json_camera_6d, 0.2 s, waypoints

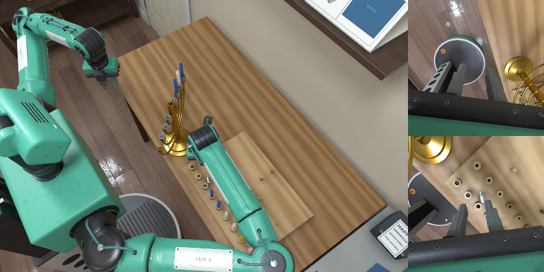R 3 83 1059, 2 35 94, 100 -4 -1, 30. L -346 -187 1097, 3 48 88, 100 -5 -1, 34. Base. Camera 1146, -3 -48 -88
{"right": {"position": [0.003, 0.083, 1.059], "rotation": [-0.039, -0.935, 0.352, 0.999, -0.044, -0.008], "gripper": 0.030}, "left": {"position": [-0.346, -0.187, 1.097], "rotation": [-0.035, -0.877, 0.479, 0.999, -0.046, -0.011], "gripper": 0.034}, "base": [0.000, 0.000, 0.000]}

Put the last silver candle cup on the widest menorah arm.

{"right": {"position": [0.011, 0.123, 1.096], "rotation": [-0.073, -0.939, 0.335, 0.997, -0.072, 0.014], "gripper": 0.030}, "left": {"position": [-0.346, -0.187, 1.097], "rotation": [-0.035, -0.877, 0.479, 0.999, -0.045, -0.010], "gripper": 0.034}, "base": [0.000, 0.000, 0.000]}
